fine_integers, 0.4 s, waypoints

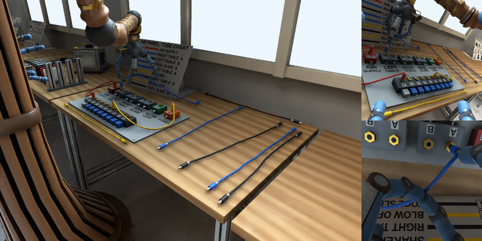R 544 135 120, -4 3 -100, 60 80 0, 0, tips 0 -9 165, 80 0 179, 0 8 166, -116 0 177. L 123 298 244, 84 -55 2, -19 -26 95, 195, tips 0 110 179, 110 0 179, 0 -109 179, -109 0 179. Camera -220 -1006 505, 63 64 -44, 72 -70 0
54445,13510,11982,-9843,-29334,-208,0,0,-867,16536,8023,37,17924,-13,800,16593,-11564,14,17665,12312,29778,24391,15620,5385,10290,19540,0,10976,17861,11007,0,17862,-1,-10941,17936,-10927,-1,17931

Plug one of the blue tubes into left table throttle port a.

54407,13509,11871,-9841,-29334,-209,0,0,316,15551,7982,37,17925,-3,-923,15149,-11649,13,17655,12302,29771,24393,15622,5380,10290,19540,0,11028,17867,11018,0,17854,-1,-10982,17921,-10993,-1,17949
